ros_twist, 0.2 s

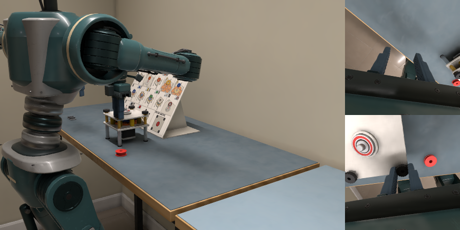R 295 63 123, 0 0 -100, -10 -100 0, 23. L 296 374 162, 0 0 -100, 34 -94 0, 50. Base. Camera -480 -1050 455, 67 71 -24, 73 -69 0

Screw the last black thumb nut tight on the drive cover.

right_twist: {linear: {x: 0.002, y: -0.002, z: 0.000}, angular: {x: 0.00, y: 0.00, z: -0.17}}
right_gripper: {position: 0.014}
left_twist: {linear: {x: 0.000, y: 0.000, z: 0.000}, angular: {x: 0.00, y: 0.00, z: 0.00}}
left_gripper: {position: 0.050}
cmd_vel: {linear: {x: 0.000, y: 0.000}, angular: {z: 0.00}}
